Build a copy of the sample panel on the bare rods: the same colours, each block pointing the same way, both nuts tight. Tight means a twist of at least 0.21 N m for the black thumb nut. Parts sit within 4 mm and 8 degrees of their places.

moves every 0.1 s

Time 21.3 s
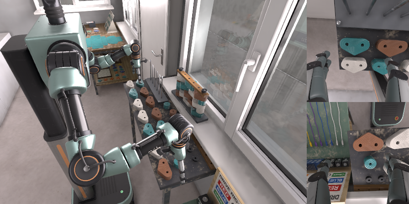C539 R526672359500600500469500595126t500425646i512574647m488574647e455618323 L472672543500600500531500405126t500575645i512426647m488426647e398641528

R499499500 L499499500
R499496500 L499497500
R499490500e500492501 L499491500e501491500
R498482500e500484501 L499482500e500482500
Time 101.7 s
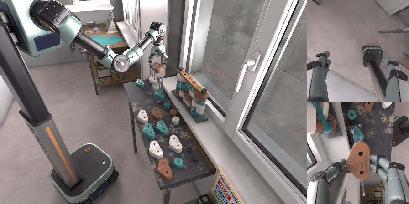C539 R510637516502600502403502476052t500464645i512533646m488533646e456604460 L347650602500600500579500438126t500575645i512426647m488426647e294619549

R507507503498491502500
R503508502499495501500
R500505500500498500500
hold
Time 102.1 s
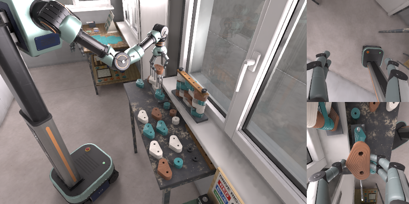C539 R512640518500600500405500470052t500464645i512533646m488533646e457603464 L347650602500600500579500438126t500575645i512426647m488426647e293619549

R499498499
hold
hold
R500499500
R501500500
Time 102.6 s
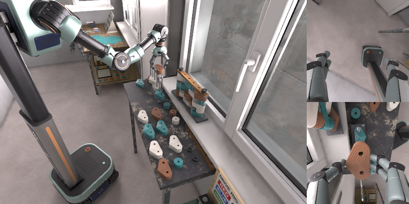C539 R512640518500600500405500470052t500464645i512533646m488533646e457603464 L347650602500600500579500438126t500575645i512426647m488426647e293619549

R500502500
R499504499
R499505499
R499505499
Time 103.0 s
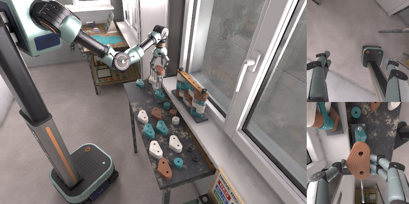C539 R513642518500600500405500470052t500464645i512533646m488533646e456603464 L347650602500600500579500438126t500575645i512426647m488426647e293619549

R499505499
R499505499
R499504499
R499503499
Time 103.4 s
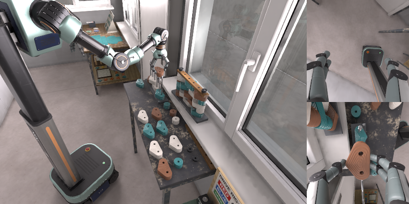C539 R513645518500600500405500470052t500464645i512533646m488534646e456603464 L347650602500600500579500438126t500575645i512426647m488426647e293619549

hold
hold
hold
R499502499
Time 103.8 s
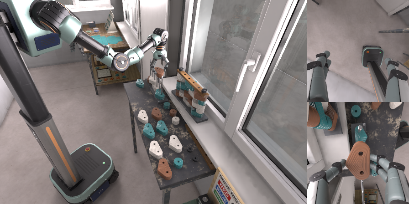C539 R513645518500600501405500470052t500464645i512533646m488534646e456603464 L347650602500600500579500438126t500575645i512426647m488426647e293619549

R500506500
R500512499
R500515499
R500519499
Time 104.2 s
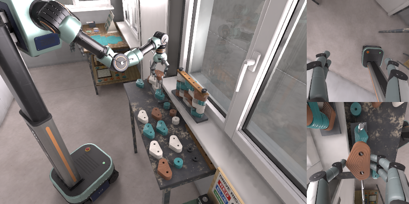C539 R513651518500600500405500470052t500465645i512534646m488534646e455604464 L347650602500600500579500438126t500575645i512426647m488426647e293619549

R500519499
R499520499
R499521499
R499519499
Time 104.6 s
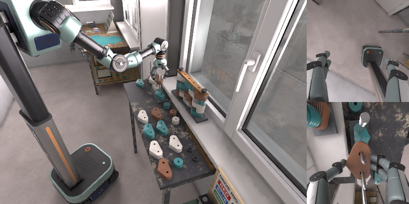C539 R513661518500600500405500470052t500465645i512534646m488534646e453605464 L347650602500600500579500438126t500575645i512426647m488426647e294619549

R499517499
R499513499
R500508499
hold
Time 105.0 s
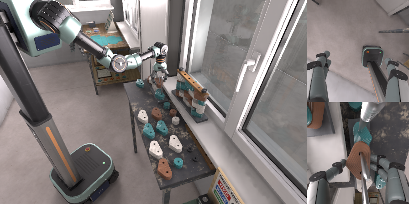C539 R513666518500600500405500470052t500465645i512534646m488534646e452606465 L347650602500600500579500438126t500575645i512426647m488426647e293619549

R499499500
hold
hold
R500499499t500517496i500486497m500486497
Rt500506499i500495499m500495499
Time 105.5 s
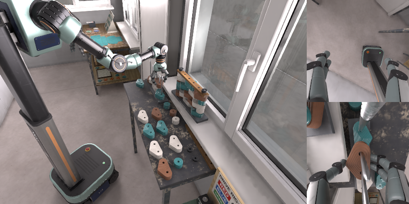C539 R513666518500600500405500470052t500465645i512534646m488534646e452606465 L347650602500600500579500438126t500575645i512426647m488426647e293619549

Rt500499500i500501500m500501500
Rt500498500i500502500m500502500
Rt500497500i500503500m500503500
Rt500496500i500503500m500503500
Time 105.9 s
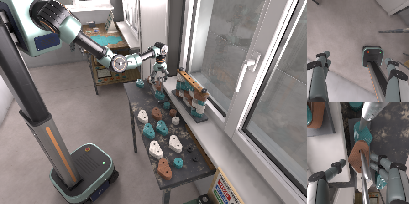C539 R513666518500600501405500470058t500462645i512537647m488538646e452606465 L347650602500600500579500438126t500575645i512426647m488426647e294619549

Ri500503500
Rm500502500
hold
hold
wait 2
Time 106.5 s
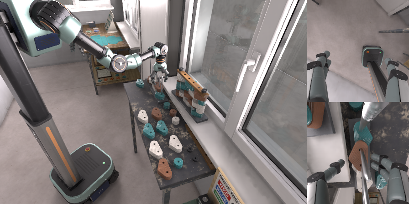C539 R513666518500600501405500470063t500459645i512540647m488540646e452606465 L347650602500600500579500438126t500575645i512426647m488426647e294619549

R499492500t500501500i500499500m500499500
R499484500t500507500i500495500m500495500
R499475499t500503500i500497500m500497500
R499470498t500506500i500495500m500495500
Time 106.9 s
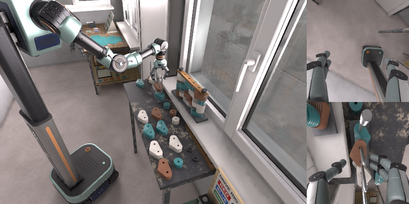C539 R513659518500600501405501470056t500463645i512537647m488537646e453606464 L347650602500600500579500438126t500575645i512426647m488426647e294619549

R499462498500501500500t500513498i500489499m500489499
R500455496500503500500t500503500i500497500m500497500
R501456490500508500500t500496501i500501500m500502500
R503461482500512500500
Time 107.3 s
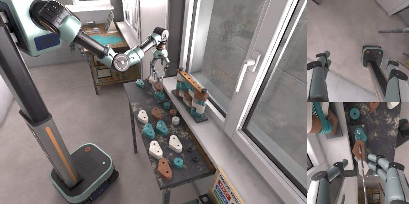C539 R514642515501600501403501477049t500467645i512533646m488533646e456603462 L347650602500600500579500438126t500575645i512426647m488426647e294619549

R504474474500516499500
R506486468500518499500t500499500
R507496465501519500500i500501500
R509499465501519500500
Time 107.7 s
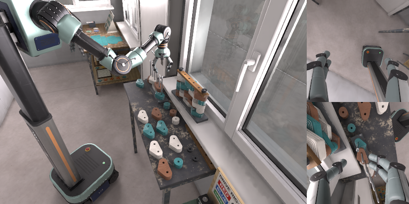C539 R517637502502600501400502503052t500465646i512534646m488535646e460602450 L347650602500600500579500438126t500575645i512426647m488426647e293619549

R509502463500520500500
R509505463500519501500
R510512464500518501500
R511520465500518501500
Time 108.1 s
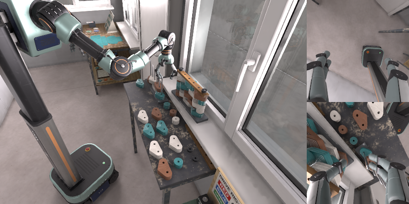C539 R522641487502600500405501531053t500465646i512534646m488535646e463598435 L347650602500600500579500438126t500575645i512426647m488426647e294619549

R509531473500515501500
R507538483500511501500
R504543492500508500500
R502545496500506500500
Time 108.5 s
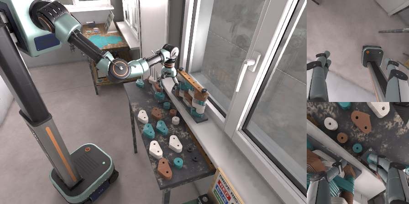C539 R525658481500600500411500545053t500465646i512534646m488535646e461599432 L347650602500600500579500438126t500575645i512426647m488426647e294619549

R501546498
R500545499500502499500
R499539499
R498532499
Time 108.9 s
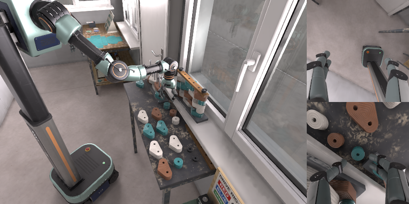C539 R525674480500600500412500548053t500465646i512534646m488535646e458604438 L347650602500600500579500438126t500575645i512426647m488426647e294619549

R499522499
R498515499500500500500
R499507499
hold
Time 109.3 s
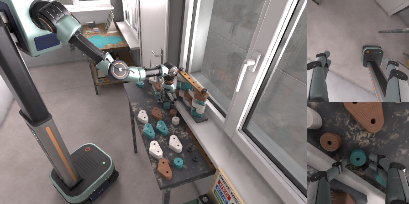C539 R525682480500600500412500548053t500465646i512534646m488535646e457605441 L347650602500600500579500438126t500575645i512426647m488426647e294619549

hold
hold
R498500500t500502500i500499500m500499500
R498501500t500506499i500496500m500496500
R498502499t500502500i500499500m500499500
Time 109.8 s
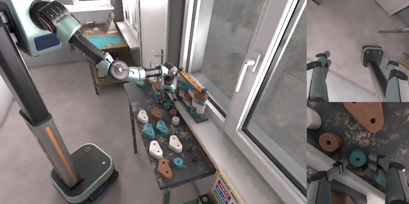C539 R525683480500600500412500548048t500468645i512532646m488533646e457605442 L347650602500600500579500438126t500575645i512426647m488426647e294619549

R499503499t500499500m500499500
R498504499
R499505500
R499505499
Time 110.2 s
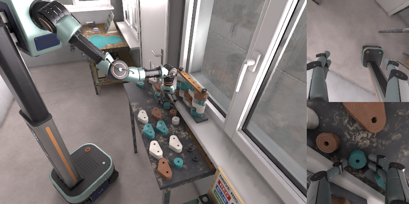C539 R525685480500600500412500548050t500466645i512533646m488533646e457605443 L347650602500600500579500438126t500575645i512426647m488426647e294619549

R499504499
R499504499
R499503499
R499501499
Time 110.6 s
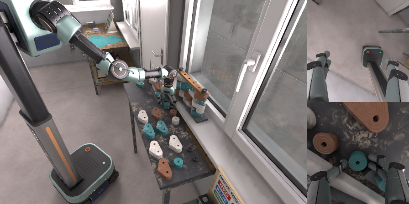C539 R525687480500600500412500548050t500466645i512533646m488533646e457605444 L347650602500600500579500438126t500575645i512426647m488426647e294619549

hold
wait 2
Rt500505500i500495500m500496500
hold
Rt500505500i500495500m500495500
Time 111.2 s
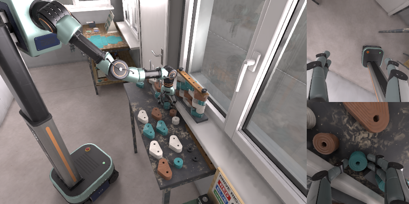C539 R525687480500600500412500548042t500470645i512529646m488530646e457605444 L347650602500600500579500438126t500575645i512426647m488426647e294619549

Rt500505500i500495500m500496500
Rt500505500i500495500m500496500
Rt500499500i500501500m500496500
Rt500503499i500498500m500498500
Rt500510497i500493498m500494498
Rt500516495i500489497m500491497
Rt500512497i500491498m500492498
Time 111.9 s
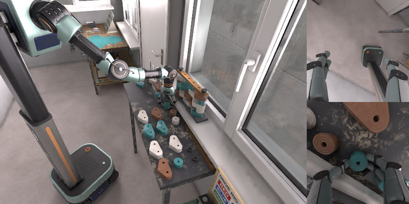C539 R525687480500600500412500548037t500472645i512527646m488527646e457605444 L347650602500600500579500438126t500575645i512426647m488426647e294619549

hold
R498495500
R498489499t500512497i500491498m500491498
R499482498
R499474499i500490498
